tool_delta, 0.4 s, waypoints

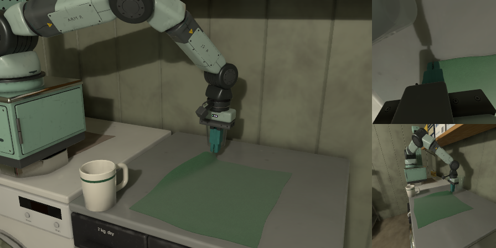R 89 398 985, -4 100 3, 90 5 -43, 2. Camera 440, 0 31 95, 100 0 0

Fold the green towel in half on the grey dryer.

R505561441483506500498
